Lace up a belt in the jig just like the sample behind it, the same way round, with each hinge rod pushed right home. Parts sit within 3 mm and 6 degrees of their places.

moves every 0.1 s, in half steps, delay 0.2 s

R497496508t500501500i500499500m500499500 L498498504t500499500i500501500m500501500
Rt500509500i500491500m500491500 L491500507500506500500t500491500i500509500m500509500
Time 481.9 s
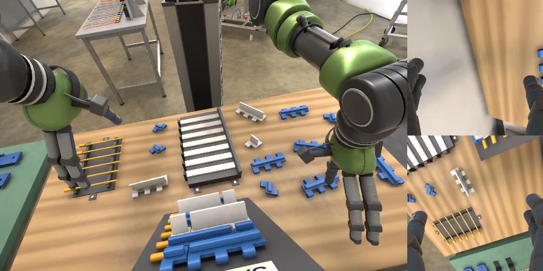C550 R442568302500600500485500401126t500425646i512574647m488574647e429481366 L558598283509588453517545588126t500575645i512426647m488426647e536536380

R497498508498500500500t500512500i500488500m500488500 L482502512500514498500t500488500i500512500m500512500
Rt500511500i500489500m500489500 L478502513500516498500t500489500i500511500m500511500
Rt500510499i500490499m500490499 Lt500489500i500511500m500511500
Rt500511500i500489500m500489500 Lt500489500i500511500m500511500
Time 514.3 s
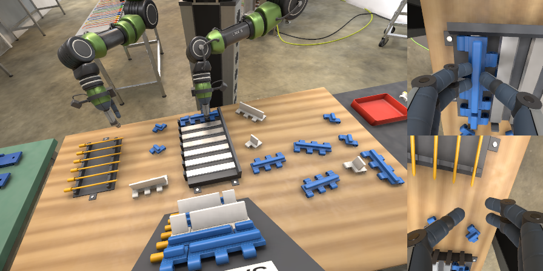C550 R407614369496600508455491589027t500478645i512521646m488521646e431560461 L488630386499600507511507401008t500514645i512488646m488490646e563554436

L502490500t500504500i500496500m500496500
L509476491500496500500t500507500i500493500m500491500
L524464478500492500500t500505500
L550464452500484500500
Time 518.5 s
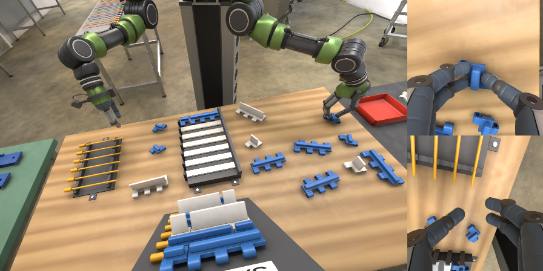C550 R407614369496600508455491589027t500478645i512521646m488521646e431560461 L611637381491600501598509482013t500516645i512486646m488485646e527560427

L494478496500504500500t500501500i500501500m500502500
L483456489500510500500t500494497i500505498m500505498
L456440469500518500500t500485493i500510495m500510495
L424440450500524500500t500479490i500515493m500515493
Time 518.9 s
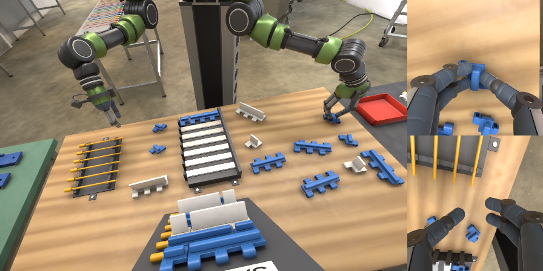C550 R407614369496600508455491589027t500478645i512521646m488521646e431560461 L611637381491600501598509482010t500515645i512488647m488488647e527560427

L395454434500530500500t500481491
L378470427500532500500m500516493
L368482428500534500500
L364486432498534502500
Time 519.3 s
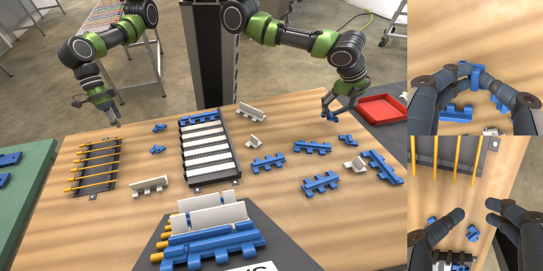C550 R407614369496600508455491589027t500478645i512521646m488521646e431560461 L599627372492600503595508468007t500512644i512489646m488488646e522559434

L361488436498534502500
L359488443498534502500
L356488449498534502500
L352488455498536502500
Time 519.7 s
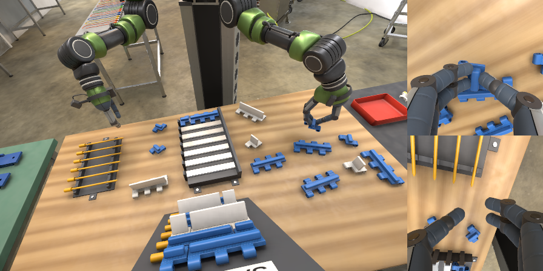C550 R407614369496600508455491589027t500478645i512521646m488521646e431560461 L578625361493600505587508451007t500512644i512489646m488488647e524557443

L351488463500536502500
L349488469500536502500
L348488478500536502500
L346488484500536504500
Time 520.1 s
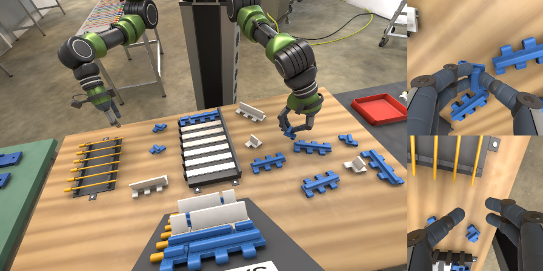C550 R407614369496600508455491589027t500478645i512521646m488521646e431560461 L554623354495600506576508435007t500512644i512489646m488488647e532557447

L345488492500536504500
L345488498500536504500
L346488506500536502500
L347488514500536502500
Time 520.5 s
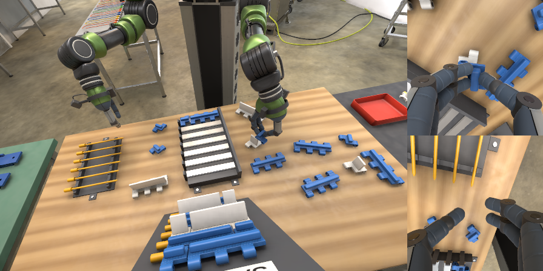C550 R407614369496600508455491589027t500478645i512521646m488521646e431560461 L533622351496600507564508423007t500512644i512489646m488488647e538557446

L347488520500534502500
L348488526500534504500
L348490534500534504500
L351490539500534502500
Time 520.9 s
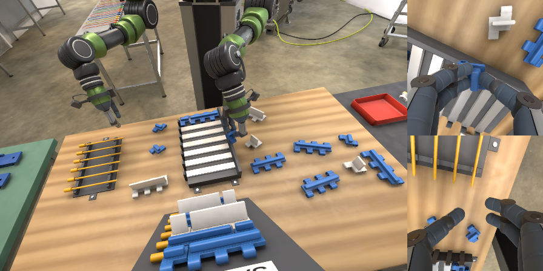C550 R407614369496600508455491589027t500478645i512521646m488521646e431560461 L506620353497600508545508411007t500512644i512489646m488488647e544558437

L355502545500532502500
L365516546500532502500t500483492m500517492
L395536538502526502500
L430548527502522502500
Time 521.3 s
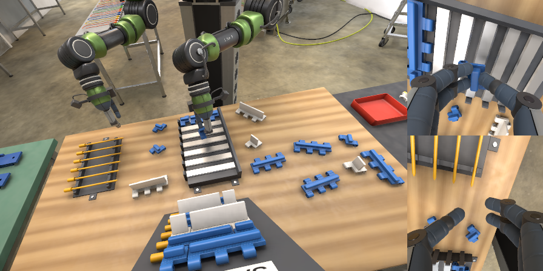C550 R407614369496600508455491589027t500478645i512521646m488521646e431560462 L486619358498600508530508405007t500512644i512489646m488488647e543559431

L465542515
hold
hold
hold
